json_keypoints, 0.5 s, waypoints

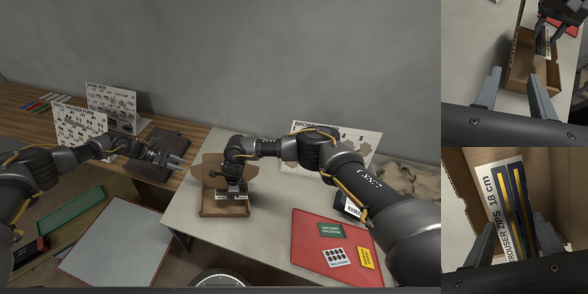R 479 -51 916, 0 0 -100, 100 0 0, 49. L 571 177 1007, -3 -87 -49, -100 -1 7, 35. Base. Head 0 48. Camera 129 -1 1619, 67 0 -74, 0 -100 0
{"right": {"points": [478.6, -50.5, 1036.0, 444.1, -50.8, 916.0, 513.1, -50.9, 916.0]}, "left": {"points": [574.9, 281.6, 1066.6, 543.5, 177.2, 1009.3, 598.8, 177.5, 1005.2]}, "base": [0.0, 0.0, 0.000], "head": [0.000, 0.837]}

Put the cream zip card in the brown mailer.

{"right": {"points": [480.9, -17.6, 950.2, 451.7, -17.9, 830.1, 510.8, -18.0, 830.3]}, "left": {"points": [576.0, 282.5, 1066.0, 544.6, 178.1, 1008.7, 599.8, 178.4, 1004.6]}, "base": [0.0, 0.0, -0.001]}
